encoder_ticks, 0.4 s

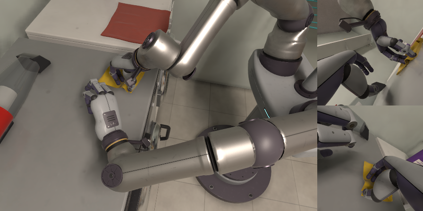R joints -32 63 73 -64 65 112, 653 -9 18, 2 -2 -100, 70 -71 3, 30, tips 16 29 137, 25 75 138, 6 75 138, -11 31 88. L joints 9 71 37 85 72 -135, 739 79 67, 57 -70 -44, 4 56 -83, 40, tips 17 -23 137, 25 -80 138, 5 -80 138, -11 -31 88. Camera 607 453 574, -9 -55 -83, -100 8 5
1687,2765,2877,1316,2784,3326,30,16,29,137,25,75,138,6,75,138,-11,31,88,2156,2858,2465,3019,2864,513,40,17,-23,137,25,-80,138,5,-80,138,-11,-31,88

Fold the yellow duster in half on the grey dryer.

1692,2769,2874,1317,2781,3322,5,18,50,131,24,65,136,5,65,135,-11,30,84,2156,2858,2464,3019,2864,514,41,17,-22,136,25,-80,138,5,-80,137,-11,-31,88
